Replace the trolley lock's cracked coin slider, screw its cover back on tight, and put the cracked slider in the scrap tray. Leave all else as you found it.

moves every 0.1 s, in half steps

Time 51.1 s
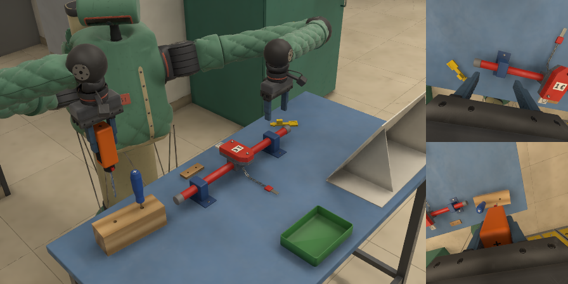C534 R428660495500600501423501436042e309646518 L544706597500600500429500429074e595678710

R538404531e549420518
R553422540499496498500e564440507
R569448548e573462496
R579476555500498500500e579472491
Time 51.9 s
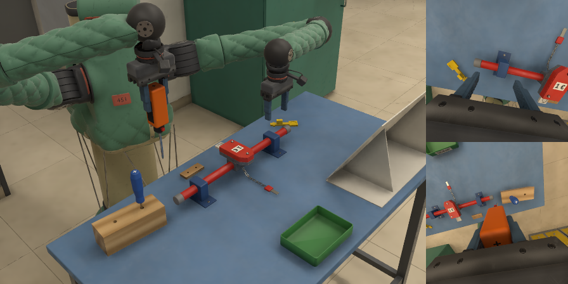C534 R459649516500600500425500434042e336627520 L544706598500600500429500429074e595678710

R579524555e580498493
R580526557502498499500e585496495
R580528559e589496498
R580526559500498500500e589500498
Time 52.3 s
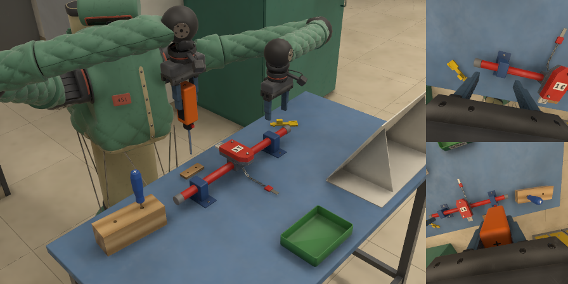C534 R477655529500600501426500432042e353624520 L544706598500600500429500429074e595678710

R582526558499496498500e592502501
R580524557e592502505
R580524557500498500500e593504507
R580524559500498500500e596506510
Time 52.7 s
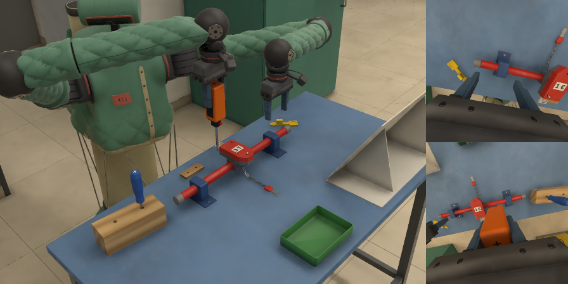C534 R498663543500600500428500431042e371623522 L544706598500600500429500429074e595678710

R580526559e596508515
R573524553499498498500e590510515
R567520547e583512516
R548512536500498500500e565510513
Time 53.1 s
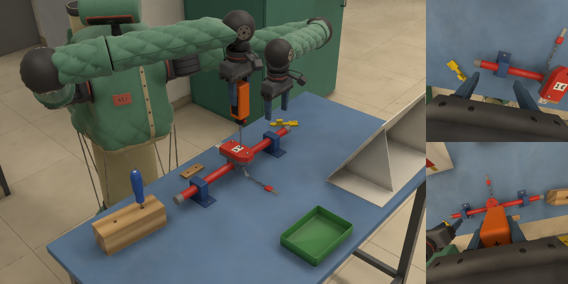C534 R514669555500600500429500430042e389624526 L544707598500600500429500429074e595677710

R528506523500498500500e545510509
R511498510e526510504
R503498507e521510502
R502496504e518508501
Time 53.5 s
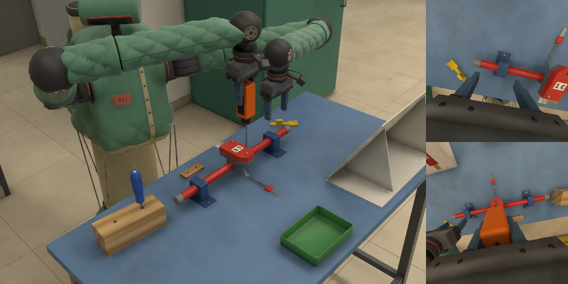C534 R517670557500600500429500429042e394624528 L544706598500600500429500429074e595678709

Re515508500
hold
R496496502
hold
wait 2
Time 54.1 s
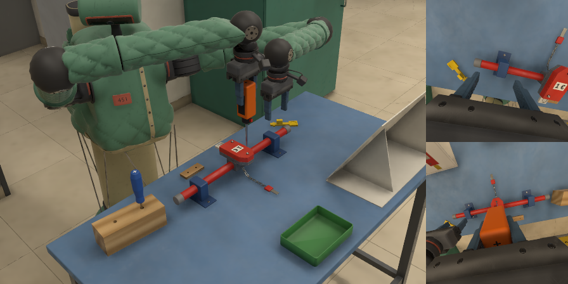C534 R517670557500600500429500429042e394624528 L544706598500600500429500429074e595677710

R498512501
R499526503502502499500
R498524501
R497512499
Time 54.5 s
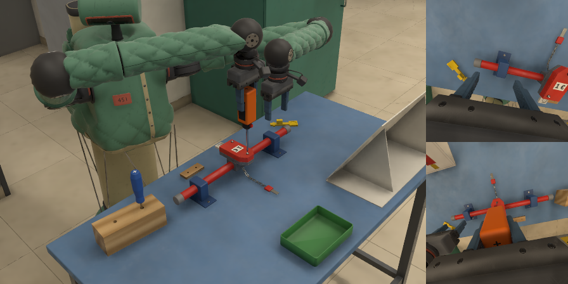C534 R518675557500600501429501430042e395627526 L544707598500600500429500429074e595677710

R496506502
R497502503
R497500503
hold
hold
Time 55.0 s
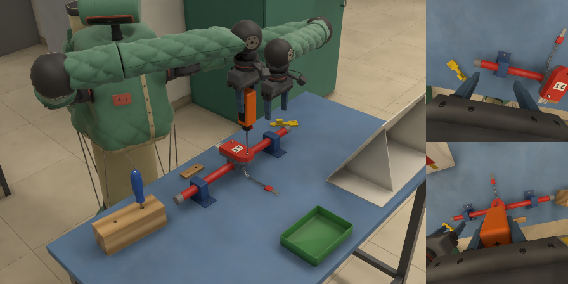C534 R518676557500600500429500430042e395627526 L544706598500600500429500429074e595677710

R496504502e511506500
R496508502
R496510502
R498510501
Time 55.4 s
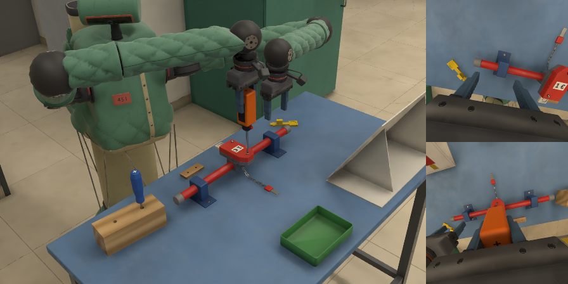C534 R517676557501600500429501430042e394626526 L544706598500600500429500429074e595677710

hold
hold
hold
hold
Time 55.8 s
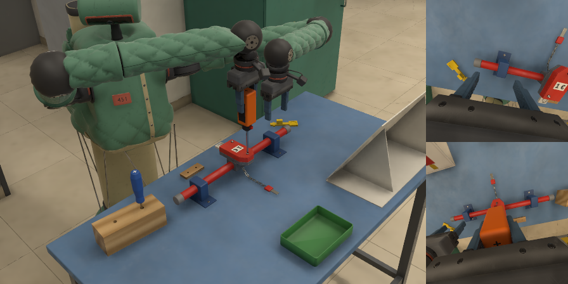C534 R518676557500600500429500430042e395627526 L544707598500600500429500429074e595677710

R496510502
hold
hold
R498510501
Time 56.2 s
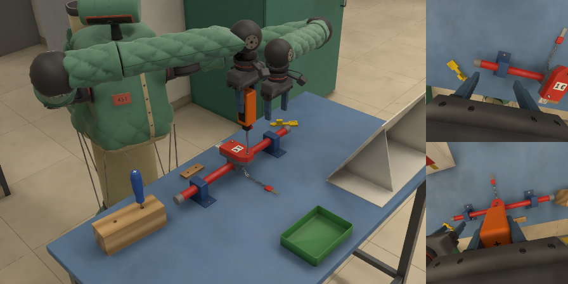C534 R518676557500600500429501430042e394627526 L544706598500600500429500429074e595677709

hold
hold
R496510502
hold
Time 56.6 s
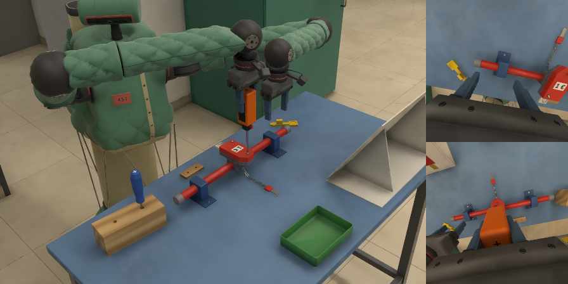C534 R518676557500600501429501430042e395627526 L544706598500600500429500429074e595677709

hold
hold
hold
R499510503
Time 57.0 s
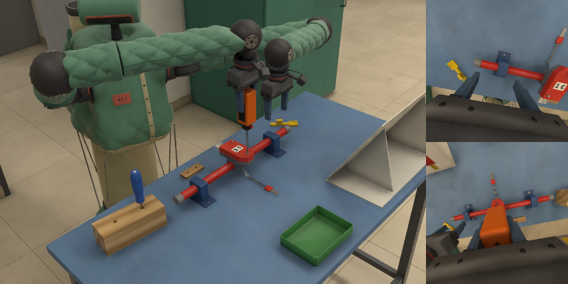C534 R518676557500600501429501430042e394626526 L544706598500600500429500429074e595677709

hold
hold
R496510502
hold
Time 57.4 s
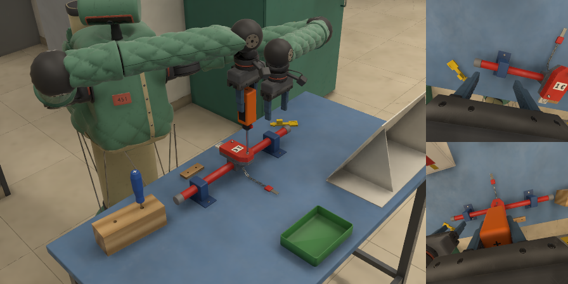C534 R518675557500600500429500430042e395626526 L544706598500600500429500429074e595677709

hold
hold
hold
hold
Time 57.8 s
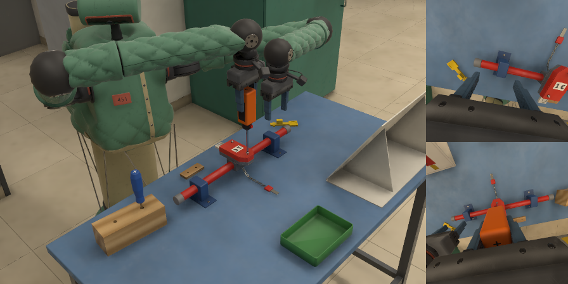C534 R518675557500600500429501430042e395626526 L544706598500600500429500429074e595677709

hold
R498510501
hold
R496510502
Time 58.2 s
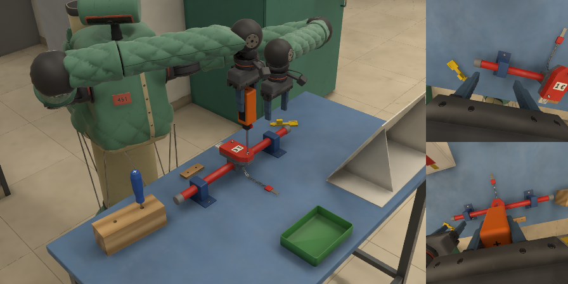C534 R518675557500600501429500430042e395626526 L544706598500600500429500429074e595677709

hold
hold
hold
hold
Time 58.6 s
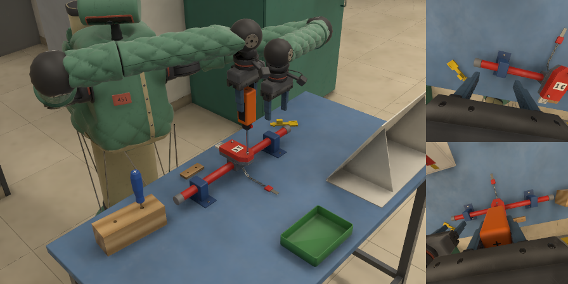C534 R518675557500600500429501430042e395626526 L544706598500600500429500429074e595677709

hold
hold
hold
hold
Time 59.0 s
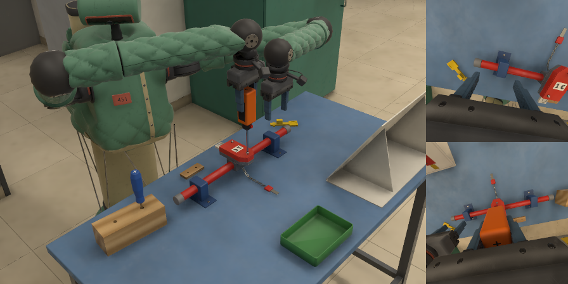C534 R518675557500600500429501430042e395626526 L544706598500600500429500429074e595677709

hold
R498506501
R496492502
R492476508
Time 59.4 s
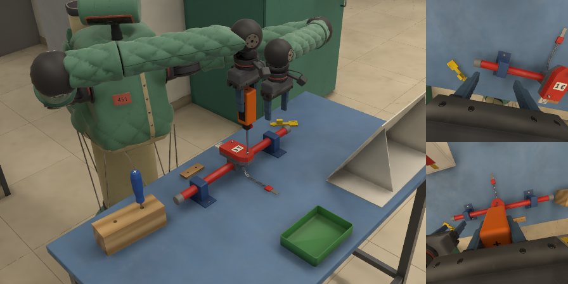C534 R518675557500600501429500430042e395626526 L544707598500600500429500429074e595677709

R481472526
R466480548e493488505
R458492562e489488505
R457496567e490492502
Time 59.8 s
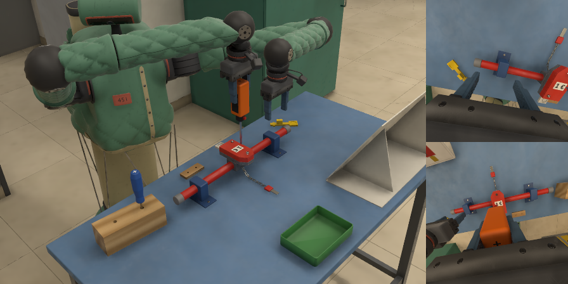C534 R512672566500600501429501430042e391623527 L544706598500600500429500429074e595677710

R465502555e496498500
R474506535e501502497
R485510520
R494510507
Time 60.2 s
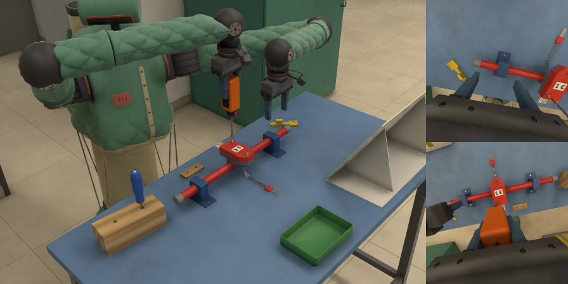C534 R506674574500600501429501430042e389621528 L544706598500600500429500429074e595677710

R497510503
R498506501
hold
R496498502
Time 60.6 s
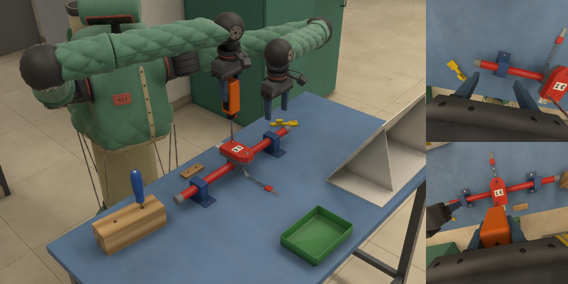C534 R507676574500600501429500430042e389622527 L544706598500600500429500429074e595677710

hold
hold
R496504502
R496508502
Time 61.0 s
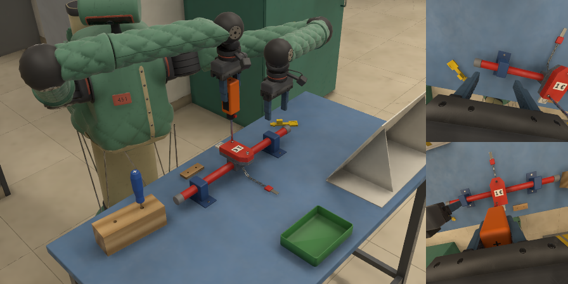C534 R506676574501600500429501430042e389622527 L544706598500600500429500429074e595677710

hold
R498508501
hold
hold
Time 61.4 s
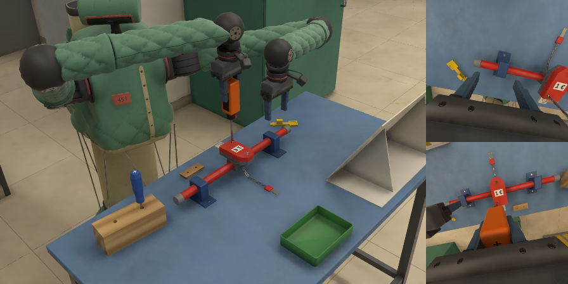C534 R507676574500600501429501430042e389622527 L544706598500600500429500429074e595677710

hold
hold
hold
hold
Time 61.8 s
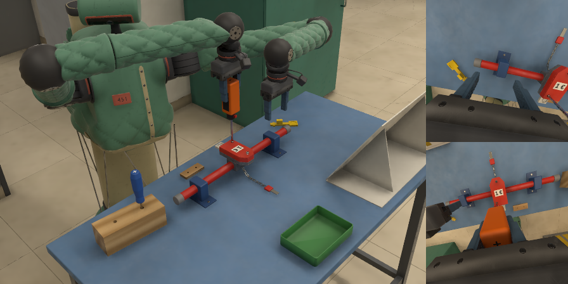C534 R506676574500600500429501430042e389622527 L544706598500600500429500429074e595677710

hold
hold
R496506502
hold
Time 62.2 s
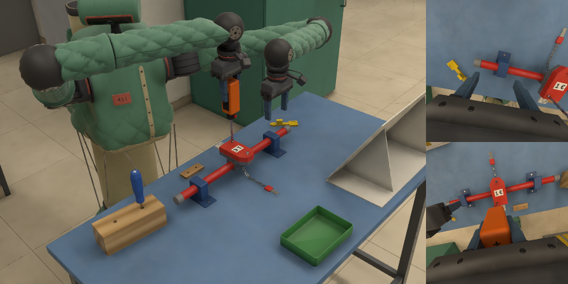C534 R506676574500600500429501430042e389622527 L544706598500600500429500429074e595677709

R496506502
hold
hold
R498506501
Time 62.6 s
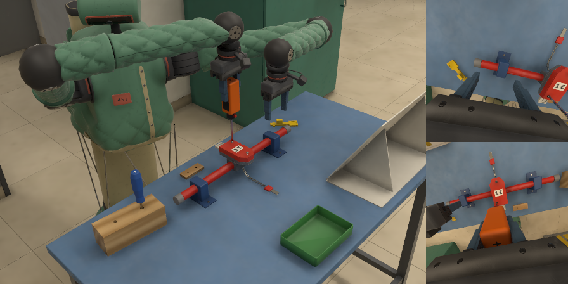C534 R506676574500600501429501430042e389622527 L544706598500600500429500429074e595677709

hold
R496506502
hold
R496506502
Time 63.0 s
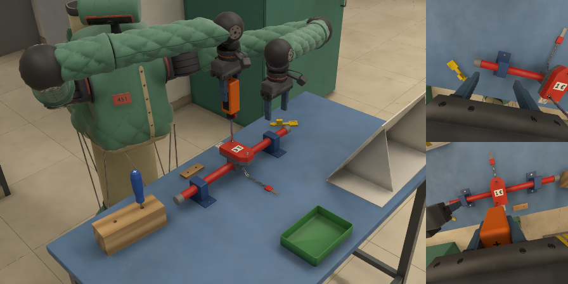C534 R506676574500600501429501430042e389622527 L544706598500600500429500429074e595677709

hold
hold
R497506503
hold
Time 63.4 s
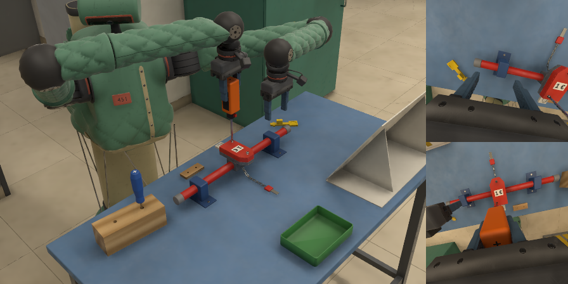C534 R506676574500600500429500430042e389622527 L544706598500600500429500429074e595677709

R496506502
hold
R498506501
hold
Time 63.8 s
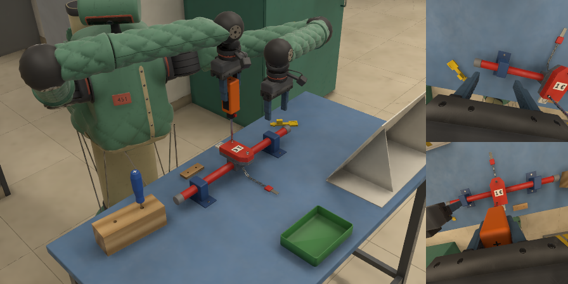C534 R507676574500600501429501430042e389622527 L544706598500600500429500429074e595677709

hold
R496506502
hold
R496506502
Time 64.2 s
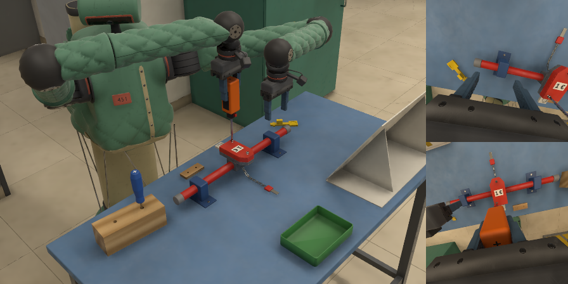C534 R506675574500600501429501430042e389622527 L544706598500600500429500429074e595677709

hold
hold
hold
hold
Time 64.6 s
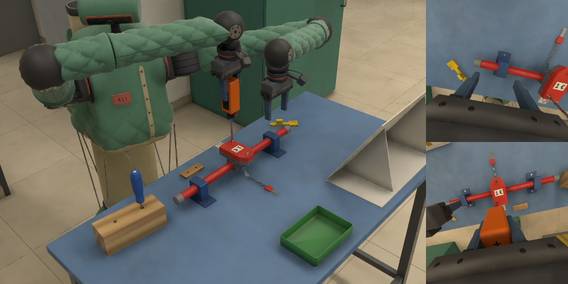C534 R506675574500600501429501430042e389622527 L544706598500600500429500429074e595677709

hold
hold
hold
hold
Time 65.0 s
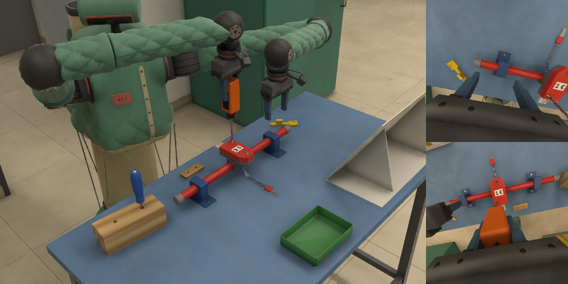C534 R506675574500600501429501430042e389622527 L544706598500600500429500429074e595677709

R496488502
R493472499 L493498499
R470468481e477496497 L477498482
R444478461e447504484 L454500461
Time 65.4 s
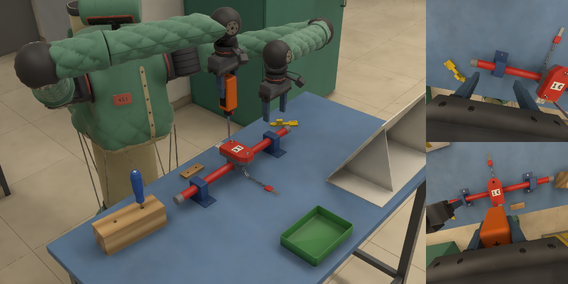C534 R503672571500600501429500430042e385621527 L541707595500600500429499429074e595677707

R424488446e431516473 L433502442
R418492438e424520472 L424504431
R417494436e422522476 L422506427
R417494440e420524478 L423508429
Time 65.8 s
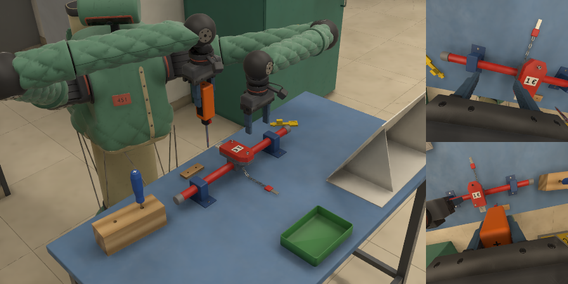C534 R485671557501600501429501430042e367624521 L526708579500600500429500429074e595672685

R421492445e424524481 L426506432
R427492447e430524485 L431504437500502500500
R442494458e447522488 L443502449
R458496468e464518492 L458502464
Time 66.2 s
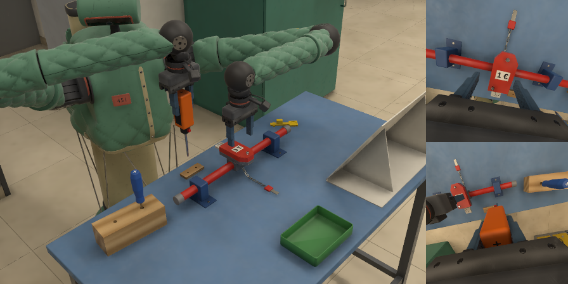C534 R471670546500600501429501430042e350628518 L512710566500600501429501430074e591668664

R479496487e486512493 L480500485
hold
hold
R498496501 L498498501
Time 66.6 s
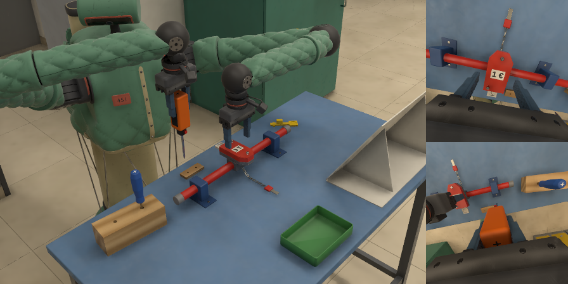C534 R470670545500600501429501430042e347628518 L511710565500600500429500430074e591667661

hold
hold
hold
hold
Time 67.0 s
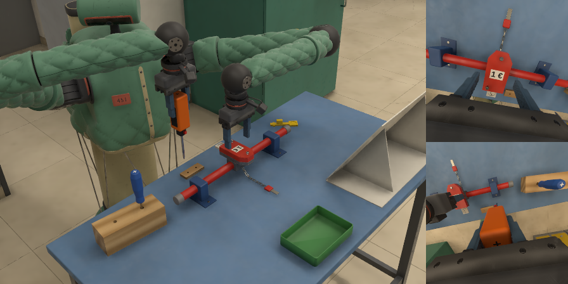C534 R470670545500600501429501430042e347628518 L511710564500600500429500430074e591667661

hold
hold
L498518501
L500536500
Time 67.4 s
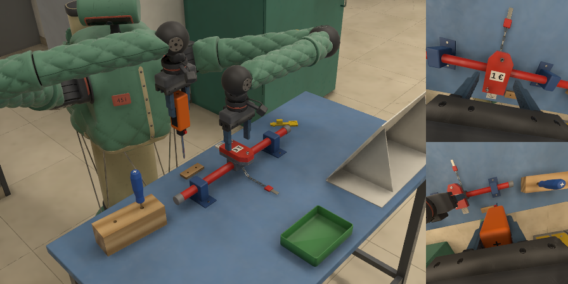C534 R470670545500600501429501430042e347628518 L511712565500600500429500430074e591668661

L500538500
L497528499
L496520500
L496512502
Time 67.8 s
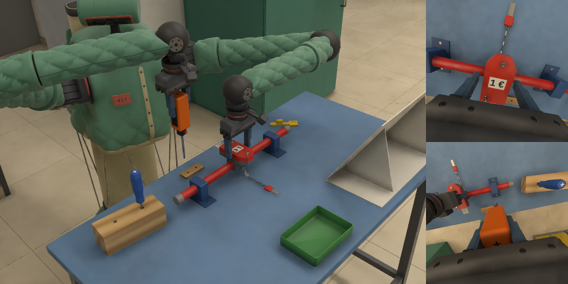C534 R470670545500600501429501430042e347628518 L511720564500600500429500430074e591672661

hold
L498498501
L498498501497500499460
L498498501499500498460
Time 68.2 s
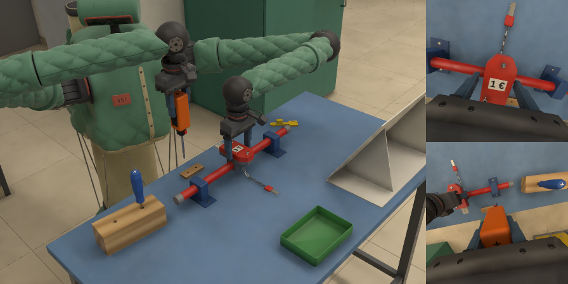C534 R470670545500600501429501430042e347628518 L511720564500600499429500430074e592672661

L496496502500500500460
L496496500500500500460
L499498503500500500490
L498498501500500500490
L498496501500500500490
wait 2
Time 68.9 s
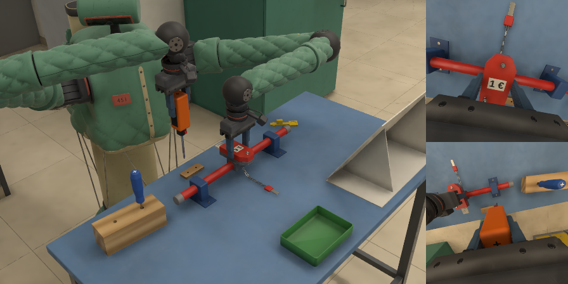C534 R470670545500600501429501430042e347628518 L511720564500600500429500430057e592672661

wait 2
L497494503
L497490503
L499488503
L498484501
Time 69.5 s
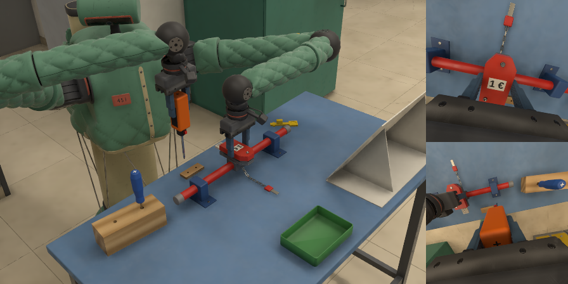C534 R470670545500600501429501430042e347628518 L511719564500600500429499430057e592672661

L498474501
L501464502e496484495
L512456503
L531454502
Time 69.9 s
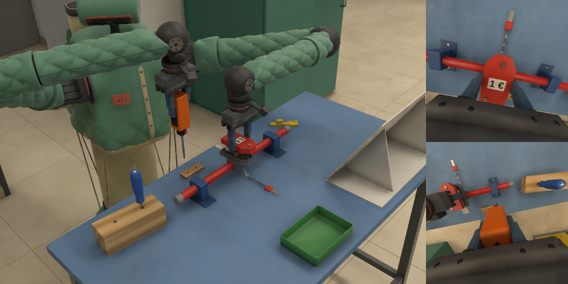C534 R470670545500600501429501430042e347628518 L514711565500600500429500430057e591669662

L563472503
L589494504
L603506505e512520552
L600516504
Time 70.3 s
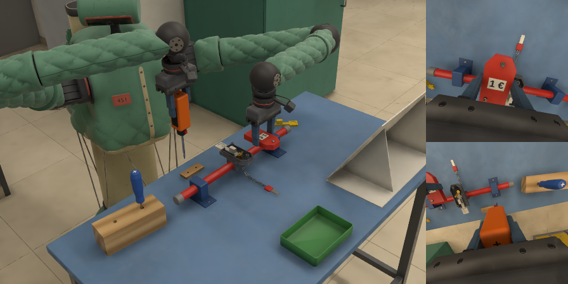C534 R470670545500600501429501430042e347628518 L531710565499600500429499430057e594671673

L580540504
L557568501
L530588500
L509590500e504536500
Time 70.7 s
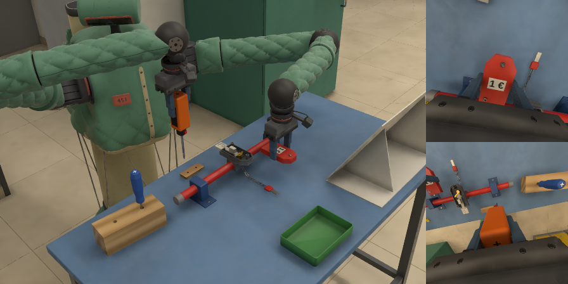C534 R470670545500600501429501430042e347629518 L545727566500600500429500430057e596679680

L498574501e502524495
L495550502
L496530502
L498516501
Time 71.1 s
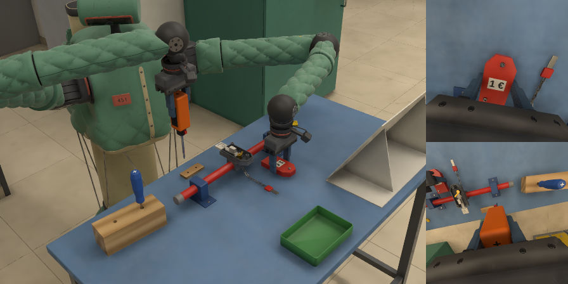C534 R470670545500600501429501430042e347629518 L545738566500600500429500430057e596683681

L498506501
L498498501500500500517
hold
hold
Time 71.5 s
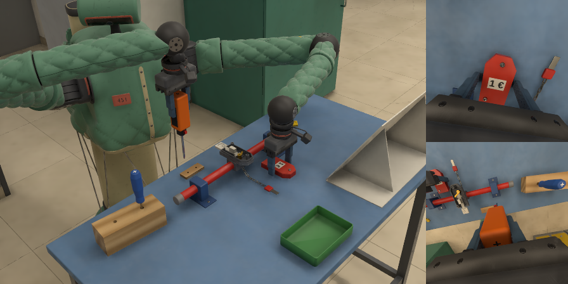C534 R470670545500600501429501430042e347628518 L545739566500600500429500430074e596684681

hold
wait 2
L496472502
L494444501500500500460
L486420498500500500460
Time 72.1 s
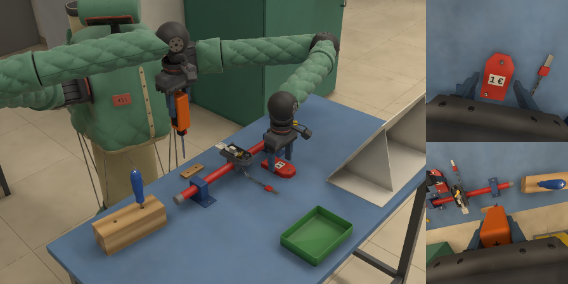C534 R470670545500600501429501430042e347628518 L544733566500600500429500430074e596682681

L474414496500500500460e494464476
L459416492499500498460e491460465
L445424489501500497475
L428442486500500500500
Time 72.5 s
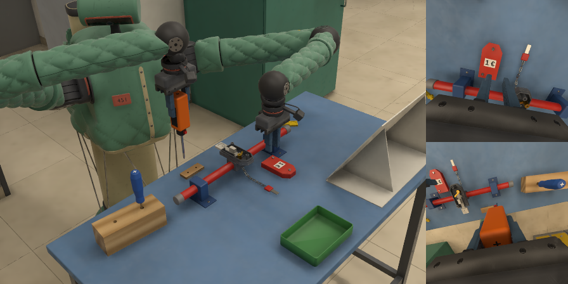C534 R470670545500600501429501430042e347629518 L536715564501600499429500430024e594673675

L417466484
L411480482
L416490482e479482428
L431494487
